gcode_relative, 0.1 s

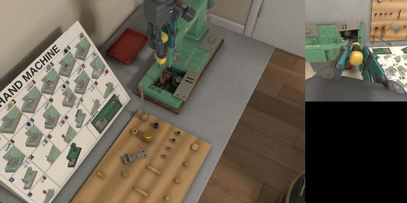R 891 10 233, 0 1 -100, 54 84 1, 28. Base. Camera 727 605 840, 17 -54 -82, -96 -29 -1

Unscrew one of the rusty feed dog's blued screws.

G91 G1 X0.2 Y-0.3 Z1.8 A-0.1 B0.2 C-0.5 S0.0
